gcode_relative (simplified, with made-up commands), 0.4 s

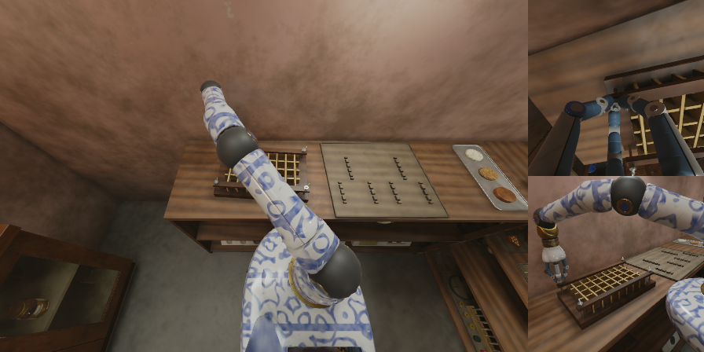R 591 329 100, 0 -1 -100, -73 -69 1, 13, tips 0 -12 147, 10 6 146, -17 6 147. Base. Head 0 57. Camera 11 152 728, 54 0 -84, 0 -100 0

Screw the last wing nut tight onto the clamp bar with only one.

G91 G1 X-10.8 Y-2.8 Z12.8 A0.2 B-0.1 C38.7 S23.7
M100 (thumb) 0.0 -8.4 0.2
M100 (index) 8.0 3.6 0.1
M100 (middle) -5.0 5.0 -0.1
